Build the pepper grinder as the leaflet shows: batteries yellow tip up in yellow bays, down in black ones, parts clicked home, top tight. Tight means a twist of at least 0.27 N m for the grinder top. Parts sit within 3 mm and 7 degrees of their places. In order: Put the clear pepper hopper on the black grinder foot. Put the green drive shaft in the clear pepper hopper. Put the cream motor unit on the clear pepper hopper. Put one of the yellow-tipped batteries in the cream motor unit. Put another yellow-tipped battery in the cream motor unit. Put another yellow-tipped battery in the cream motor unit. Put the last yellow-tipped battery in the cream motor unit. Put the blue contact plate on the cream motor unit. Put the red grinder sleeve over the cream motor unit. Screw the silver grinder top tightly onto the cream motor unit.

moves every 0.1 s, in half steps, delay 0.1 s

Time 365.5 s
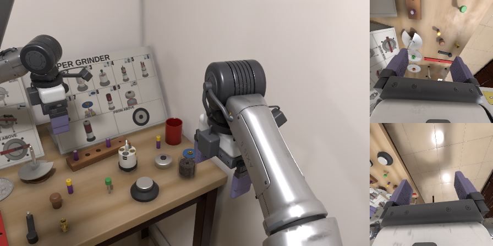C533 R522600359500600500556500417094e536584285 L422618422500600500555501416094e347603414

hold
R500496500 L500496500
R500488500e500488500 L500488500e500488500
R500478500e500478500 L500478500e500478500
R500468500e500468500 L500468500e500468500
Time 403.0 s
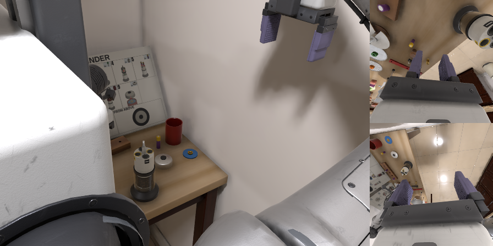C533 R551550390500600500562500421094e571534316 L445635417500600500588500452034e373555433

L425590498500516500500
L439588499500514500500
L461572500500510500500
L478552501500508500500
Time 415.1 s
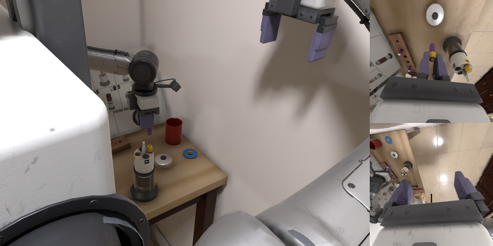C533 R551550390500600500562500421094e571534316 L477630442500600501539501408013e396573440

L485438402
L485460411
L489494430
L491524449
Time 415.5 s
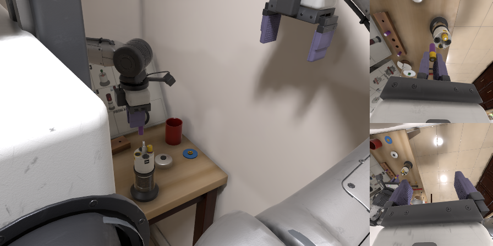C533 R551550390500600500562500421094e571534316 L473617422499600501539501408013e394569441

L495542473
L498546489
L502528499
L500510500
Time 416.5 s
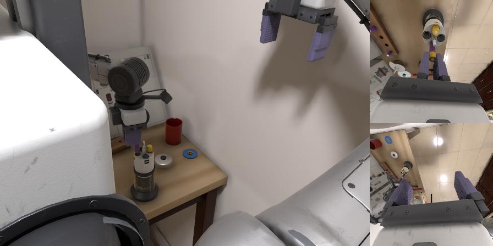C533 R551550390500600500562500421094e571534316 L472626415499600500539501408013e395574440

L505526501
L504520500
L502506499
hold
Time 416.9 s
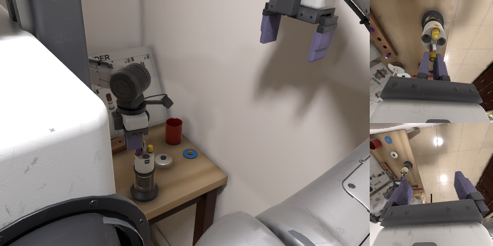C533 R551550390500600500562500421094e571534316 L473629415499600500539501408013e395575439

hold
L500516500
L500530500
L499530498
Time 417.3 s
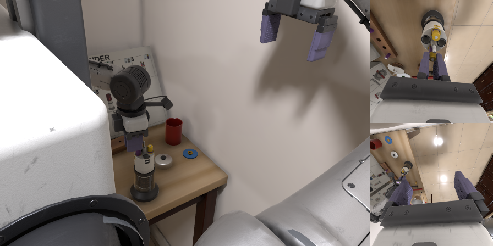C533 R551550390500600500562500421094e571534316 L473632415499600500539501408013e395576439

L500518500
L501508502
hold
L500500500
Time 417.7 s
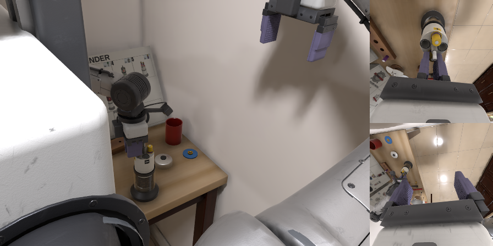C533 R551550390500600500562500421094e571534316 L473635415499600500539501408013e396578439

hold
L500500500500498500515
L500500500500498500510
hold
hold
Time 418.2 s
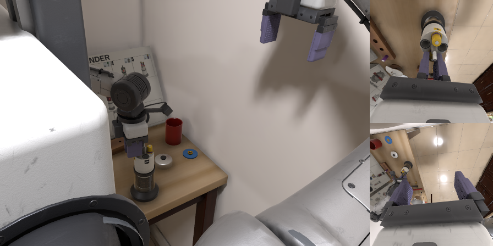C533 R551550390500600500562500421094e571534316 L473635415499600500540501408018e395578439

hold
hold
L500496500
L500474500
L499454505499498498500e497470506
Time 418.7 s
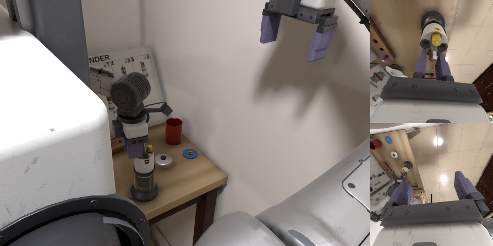C533 R551550390500600500562500421094e571534316 L473634415499600500540501408023e395577439

L487464526500490500500e479466503
L474490550500478500506e465466495
L457520576500464500500
L447540596500456500500
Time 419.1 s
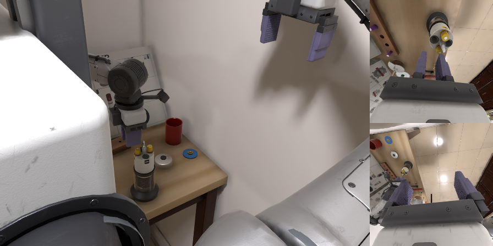C533 R551550390500600500562500421094e571534316 L469629422500600500550500414023e388569438

L444552602500452500500
L444554598500452500500
L445558597500452500500
L447564596502452499500
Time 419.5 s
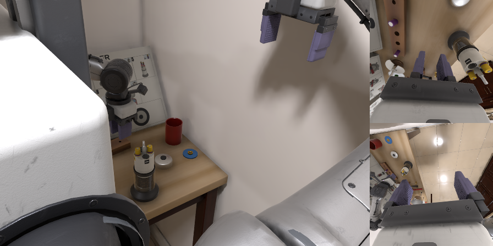C533 R551550390500600500562500421094e571534316 L458640444499600499577500437029e381565436

L449564588502456499500
L452560577501460502500
L464552558500468500500
L477542536502478499500
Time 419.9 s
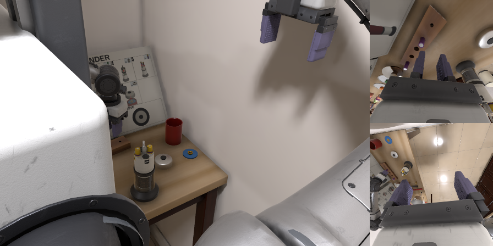C533 R551550390500600500562500421094e571534316 L448652461499600500592501462029e381566436

L489524516
hold
L503500501500500500500
hold
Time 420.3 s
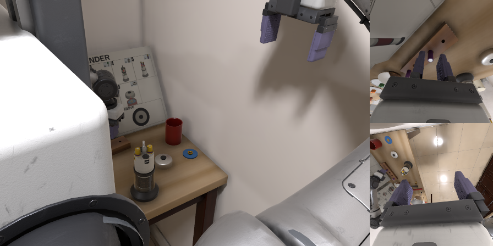C533 R551550390500600500562500421094e571534316 L445658466500600500596500471029e382569435

hold
hold
L500512500
L499522498
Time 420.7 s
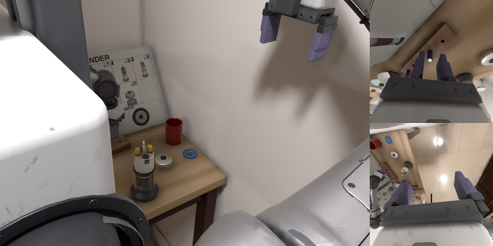C533 R551550390500600500562500421094e571534316 L445658466500600500596500471029e382569436

L501522497
L500514500
L501512502
L500512500
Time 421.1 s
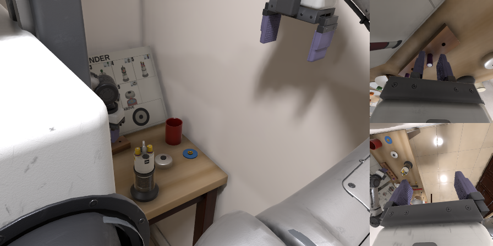C533 R551550390500600500562500421094e571534316 L445662466500600500596500471029e384572436

L500508500
hold
hold
hold
L500500500500500500471
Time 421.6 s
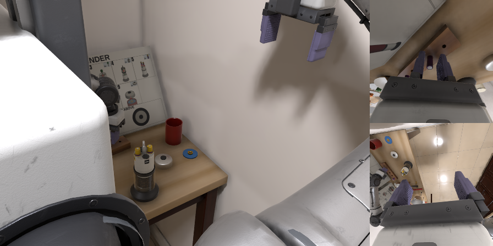C533 R551550390500600500562500421094e571534316 L445663466500600500596500471029e384572435

hold
hold
hold
hold
hold
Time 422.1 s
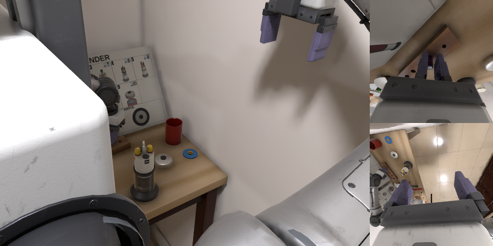C533 R551550390500600500562500421094e571534316 L445663466500600500596500471014e384572435

hold
hold
L500476500500498500500
L502448496500496500500
L515428482500486500500
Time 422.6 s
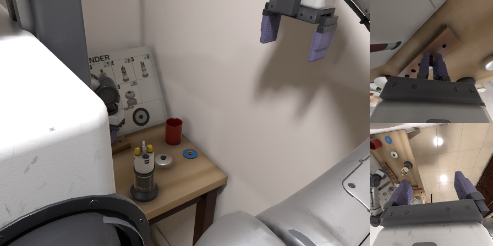C533 R551550390500600500562500421094e571534316 L445660466500600500596500472013e382569435

L531420461500474500500
L546418443500466500500
L552422435498464501500
L560432428498464501500
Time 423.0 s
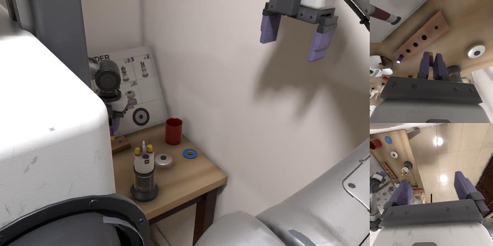C533 R551550390500600500562500421094e571534316 L451645459500600501599500488013e380564435

L566440422500464500500
L568446418500464500500e534516515
L564452416497464499500
L560460421499466498500
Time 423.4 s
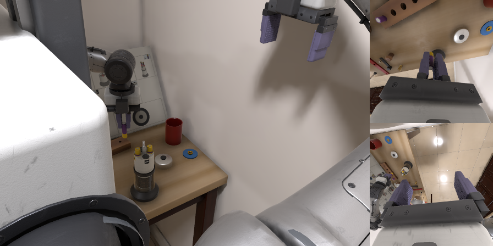C533 R551550390500600500562500421094e571534316 L464631442499600501599501515013e385566437

L554470429500470500500
L543486447500478500500
L529500467498484501500
L513504483
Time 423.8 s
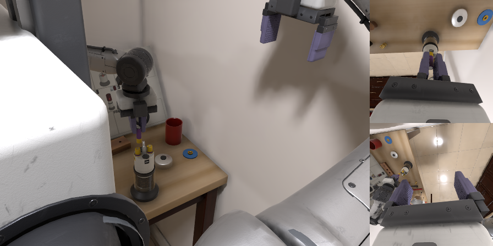C533 R551550390501600500562499421094e571534316 L476625427500600500593500536013e395573440

hold
L500500500
hold
hold
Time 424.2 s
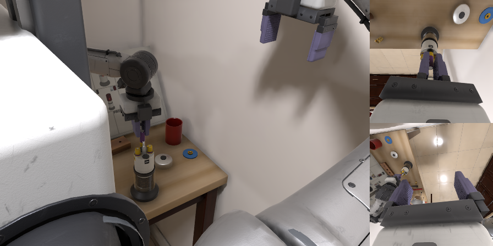C533 R551550390500600500562500421094e571534316 L478625425499600500592501539013e397575440

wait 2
L497516499
L496528500
L497522499
L498508501
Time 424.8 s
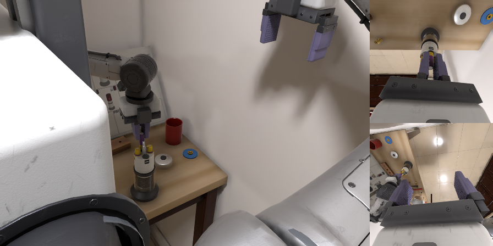C533 R551550390500600500562500421094e571534316 L477628425499600500592501539013e397576440

hold
hold
L500500500
hold
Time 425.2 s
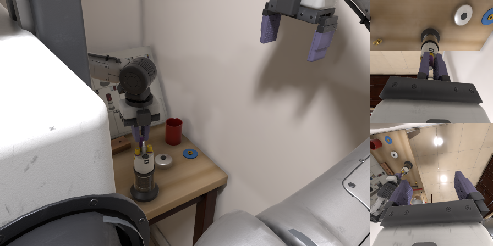C533 R551550390500600500562500421094e571534316 L477629425499600499592501539013e396576440

hold
L499516498
L499532498
L499532498
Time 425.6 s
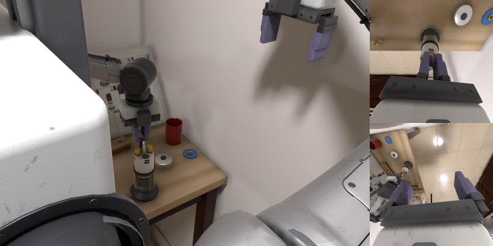C533 R551550390500600500562500421094e571534316 L477632425499600500592501539013e396577439

L500520500
hold
hold
hold
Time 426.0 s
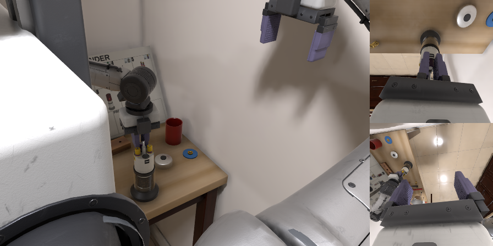C533 R551550390500600500562500421094e571534316 L477635425499600500592501539013e397578439

L500500500500500500515
L500500500500500500510
hold
hold
hold
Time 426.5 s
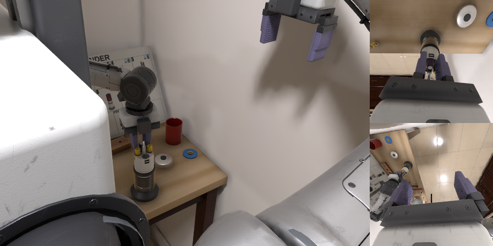C533 R551550390500600500562500421094e571534316 L477635425499600500592501539028e397578439

hold
L498486501
L494462501
L478452506
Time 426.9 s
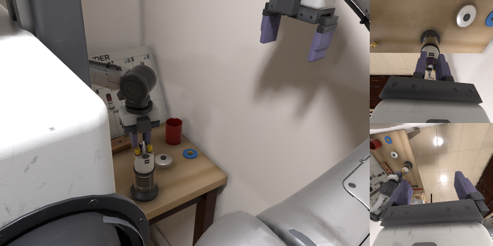C533 R551550390500600500562500421094e571534316 L476632425499600500592501539023e396576439

L454462516
L425488523500500500506
L403516532
L392540533
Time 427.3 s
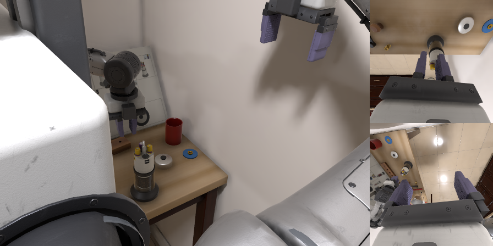C533 R551550390500600500562500421094e571534316 L462629430499600500592501539028e382564436

L394554532
L398564532
L400572535
L406576534
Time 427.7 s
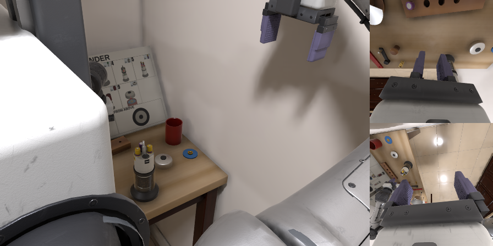C533 R551550390500600500562500421094e571534316 L439642438499600500592501539029e371551431

L417574528
L438564520
L459550513
L478532506
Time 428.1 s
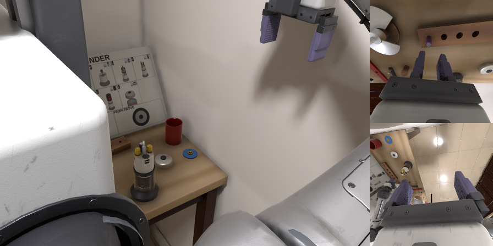C533 R551550390500600500562500421094e571534316 L426655442499600500592501539029e370550430

L490514503
hold
hold
hold
hold
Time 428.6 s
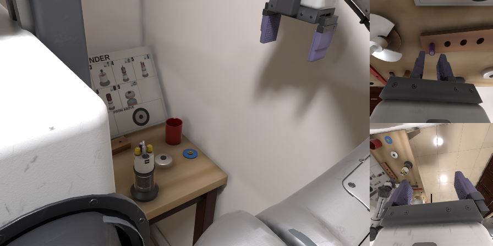C533 R551550390500600500562500421094e571534316 L424658443499600500592501539029e370551430

L500512500
L498524501
L500524500
L500516500
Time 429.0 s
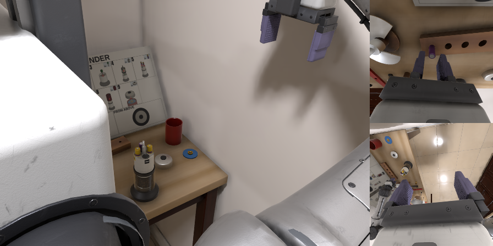C533 R551550390500600500562500421094e571534316 L424661443499600500592501539029e371553431

L498512501
L498512501
hold
hold
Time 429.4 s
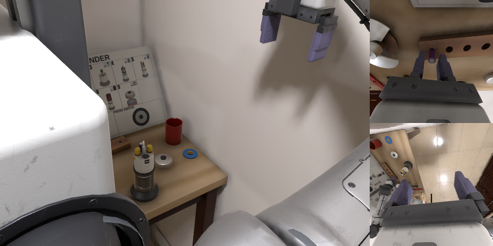C533 R551550390500600500562500421094e571534316 L424664443499600500592501539029e371555431

hold
L500500500500500500471
hold
hold
hold
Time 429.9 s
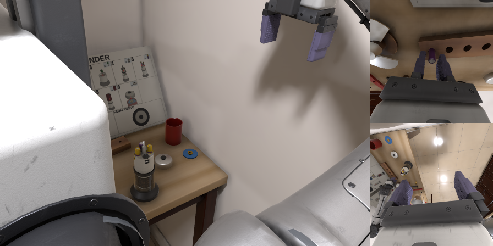C533 R551550390500600500562500421094e571534316 L424664443499600500592501539022e371555431

hold
hold
hold
hold
L500476500
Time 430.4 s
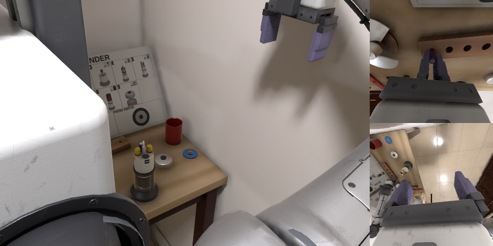C533 R551550390500600500562500421094e571534316 L424664443499600500592501539013e371555431

L502450496
L522430490
L547424477
L568422465
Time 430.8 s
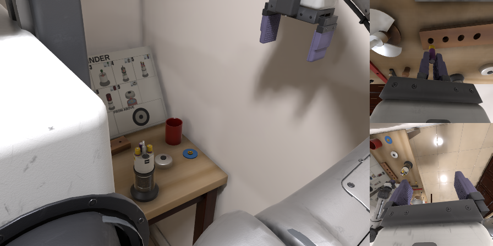C533 R551550390500600500562500421094e571534316 L427652441499600500592501539013e370549430

L576422460
L582426459
L586430457
L588434456
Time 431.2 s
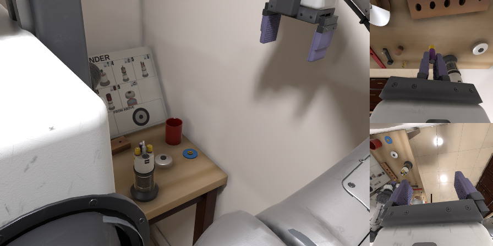C533 R551550390500600500562500421094e571534316 L446634431499600500592501539013e372552432

L588436456
L589438457e557562529
L592440460e578564533
L591442458
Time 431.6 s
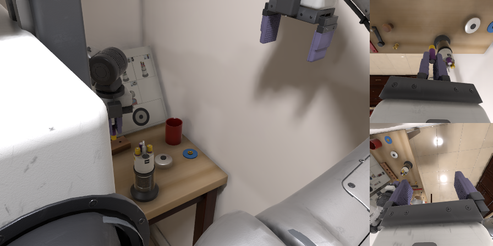C533 R551550390500600500562500421094e571534316 L465620422499600500592501539013e384565438

L588450456
L575472461
L557496471
L532528484
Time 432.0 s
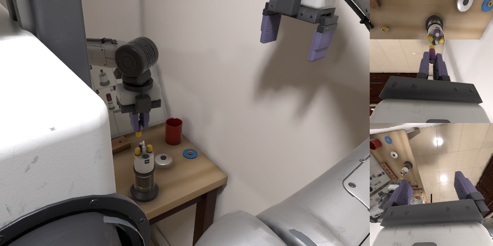C533 R551550390501600500562499421094e571534316 L481614414499600500592501539013e404576442

L514552492
L503558498
L503548501
L501526502
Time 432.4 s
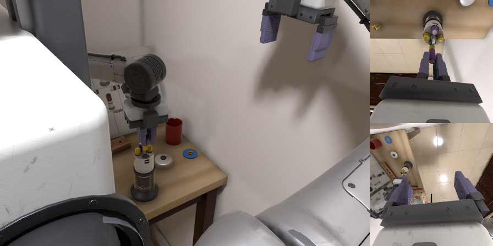C533 R551550390500600500562500421094e571534316 L483624413499600500592501539013e405581440

L500508500
hold
hold
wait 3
L501514497
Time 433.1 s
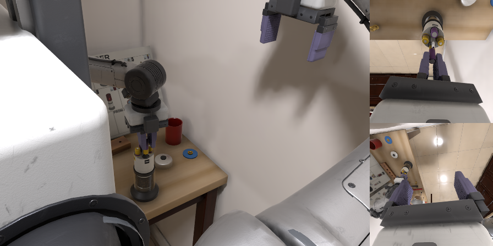C533 R551550390500600500562500421094e571534316 L483626413499600500592501539013e405582440

L502526496
L502520496
hold
hold
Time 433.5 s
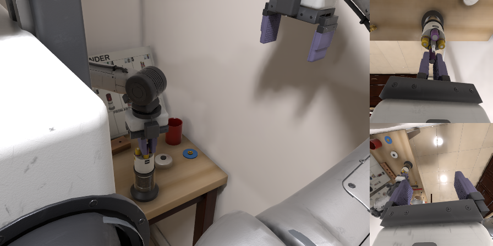C533 R551550390500600500562500421094e571534316 L483629412499600500592501539013e405584439

hold
L501516497
L499530498
L499530498
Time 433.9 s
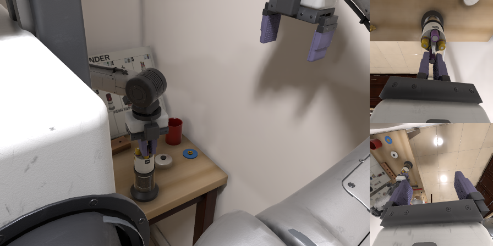C533 R551550390500600500562500421094e571534316 L483632412499600500592501539013e405585439

L500518500
L500508500
hold
hold
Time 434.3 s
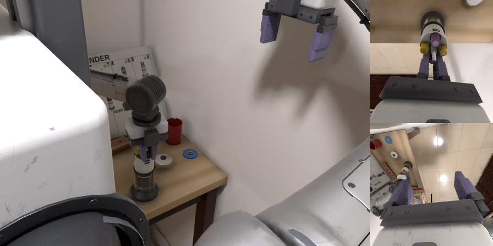C533 R551550390500600500562500421094e571534316 L483635412499600500592501539013e405586438

hold
L501500497500500500514
L501500497500500500510
hold
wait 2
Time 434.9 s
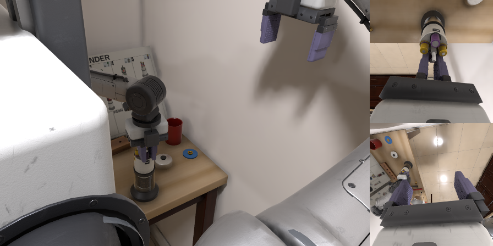C533 R551550390500600500562500421094e571534316 L483635412499600500592501539024e405586438

hold
L500488500
L499466498
L501448506499506498500
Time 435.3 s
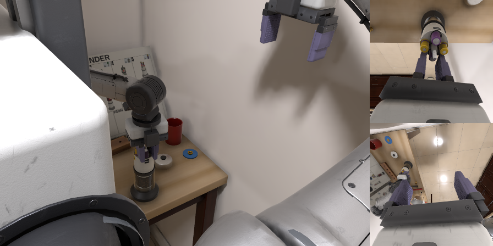C533 R551550390500600500562500421094e571534316 L483634412499600500592501539023e405586438

L507442517499518498500
L516456532500526500500
L527484549500530500500
L534514566500536500540
